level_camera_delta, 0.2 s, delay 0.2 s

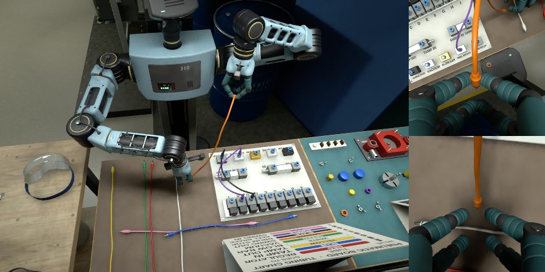R -57 852 415, 9 99 10, 27 7 -96, 17, tips 18 -16 131, 19 17 131, -19 17 131, -19 -17 131. L 120 577 587, -4 99 -15, -96 0 28, 5, tips 18 9 130, 19 -12 131, -19 -5 130, -19 5 130. Base. Camera 1786, 2 82 57, 100 -3 0

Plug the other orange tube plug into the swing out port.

R501514500499501502501t500500500i500500500m500500500r500501500 L500500500500500500495t500479489i499535476m500532475r500468476 B500500500
